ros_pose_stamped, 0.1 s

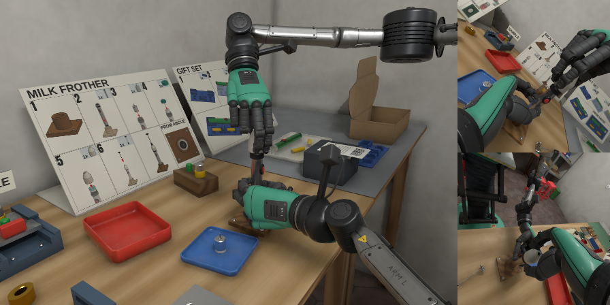R 531 29 175, -1 0 -100, -71 71 1, 40, tips 15 19 125, 24 74 126, 7 74 126, -10 41 66, -22 39 58. L 527 36 89, 63 -76 -17, -77 -64 0, 16, tips 14 -31 124, 22 -62 125, 6 -62 125, -10 -42 56, -22 -41 51. Base. Camera 196 570 383, 56 -75 -34, -81 -59 -2
right_pose: {position: {x: 0.5310, y: 0.0293, z: 0.1747}, orientation: {x: 0.382, y: -0.924, z: -0.002, w: 0.003}}
right_gripper: {position: 0.0403}
right_thumb: {thumb_x: 0.0148, thumb_y: 0.0189, thumb_z: 0.1245}
right_index: {index_x: 0.0240, index_y: 0.0744, index_z: 0.1256}
right_middle: {middle_x: 0.0066, middle_y: 0.0740, middle_z: 0.1258}
right_ring: {ring_x: -0.0096, ring_y: 0.0407, ring_z: 0.0656}
right_little: {little_x: -0.0217, little_y: 0.0394, little_z: 0.0585}
left_pose: {position: {x: 0.5272, y: 0.0362, z: 0.0889}, orientation: {x: 0.693, y: -0.324, z: 0.583, w: 0.272}}
left_gripper: {position: 0.0158}
left_thumb: {thumb_x: 0.0143, thumb_y: -0.0314, thumb_z: 0.1239}
left_index: {index_x: 0.0217, index_y: -0.0623, index_z: 0.1251}
left_middle: {middle_x: 0.0056, middle_y: -0.0621, middle_z: 0.1250}
left_ring: {ring_x: -0.0100, ring_y: -0.0425, ring_z: 0.0560}
left_little: {little_x: -0.0217, little_y: -0.0413, little_z: 0.0509}
base: {forward: 0.0000, left: 0.0000, turn_left: 0.000}

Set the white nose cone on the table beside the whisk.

right_pose: {position: {x: 0.5294, y: 0.0301, z: 0.1753}, orientation: {x: 0.382, y: -0.924, z: -0.002, w: 0.003}}
right_gripper: {position: 0.0401}
right_thumb: {thumb_x: 0.0146, thumb_y: 0.0188, thumb_z: 0.1245}
right_index: {index_x: 0.0240, index_y: 0.0745, index_z: 0.1256}
right_middle: {middle_x: 0.0066, middle_y: 0.0739, middle_z: 0.1258}
right_ring: {ring_x: -0.0096, ring_y: 0.0398, ring_z: 0.0659}
right_little: {little_x: -0.0208, little_y: 0.0393, little_z: 0.0598}
left_pose: {position: {x: 0.5270, y: 0.0358, z: 0.0890}, orientation: {x: 0.692, y: -0.324, z: 0.584, w: 0.272}}
left_gripper: {position: 0.0012}
left_thumb: {thumb_x: 0.0202, thumb_y: -0.0672, thumb_z: 0.1069}
left_index: {index_x: 0.0205, index_y: -0.0423, index_z: 0.1169}
left_middle: {middle_x: 0.0055, middle_y: -0.0452, middle_z: 0.1171}
left_ring: {ring_x: -0.0103, ring_y: -0.0419, ring_z: 0.0563}
left_little: {little_x: -0.0211, little_y: -0.0408, little_z: 0.0512}
